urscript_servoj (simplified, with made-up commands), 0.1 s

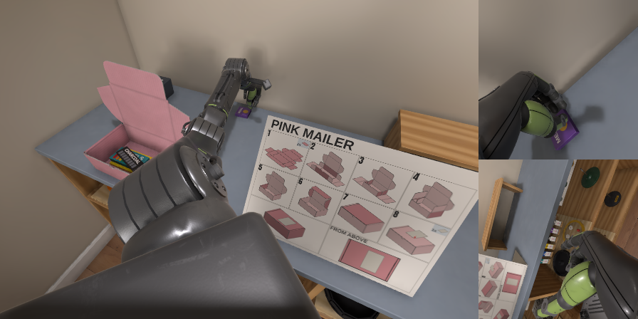R joints -40 44 37 116 113 -60 43, 316 -314 130, 11 99 -13, 83 -16 -53, 72, tips 15 -12 123, 15 106 123, 6 44 75, -10 41 66, -21 39 59. L joints 25 52 30 51 31 -64 -16, 413 757 52, -2 6 -100, -83 -56 -2, 7, tips 15 -37 124, 22 -58 125, 3 -60 125, -12 -60 122, -28 -62 110. Torso joints 352. Base. Head 66 48. Camera 51 73 579, 27 61 -74, 91 -41 0
right: servoj([-0.7030, 0.7616, 0.6508, 2.0229, 1.9701, -1.0529, 0.7495])
right: rq_move(65)
right: set_thumb([0.015, -0.012, 0.123])
right: set_index([0.015, 0.106, 0.123])
right: set_middle([0.006, 0.044, 0.075])
right: set_ring([-0.010, 0.041, 0.066])
right: set_little([-0.021, 0.039, 0.059])
left: servoj([0.4348, 0.9015, 0.5161, 0.8840, 0.5490, -1.1094, -0.2847])
left: rq_move(236)
left: set_thumb([0.015, -0.037, 0.124])
left: set_index([0.022, -0.058, 0.125])
left: set_middle([0.003, -0.060, 0.125])
left: set_ring([-0.012, -0.060, 0.122])
left: set_little([-0.028, -0.062, 0.110])
set_torso([0.352])
set_base([0.000, 0.000, 0.0000])
set_head([1.1522, 0.8369])

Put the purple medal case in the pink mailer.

right: rq_move(64)
right: set_index([0.016, 0.105, 0.124])
right: set_ring([-0.010, 0.041, 0.065])
left: servoj([0.4111, 0.9006, 0.5047, 0.9209, 0.4189, -1.1217, -0.1013])
left: rq_move(175)
left: set_thumb([0.015, -0.021, 0.125])
left: set_index([0.021, -0.072, 0.125])
left: set_middle([0.004, -0.073, 0.125])
left: set_ring([-0.012, -0.072, 0.122])
left: set_little([-0.029, -0.074, 0.110])
set_base([0.000, 0.000, -0.0002])
